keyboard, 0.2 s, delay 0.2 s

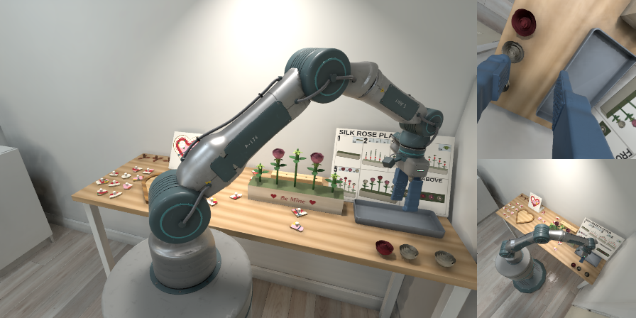R 493 450 674, -1 100 -1, 7 1 100, 57. Base. Camera 600, -1 41 91, 100 2 0

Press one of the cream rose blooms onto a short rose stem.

> d31 f24 s32
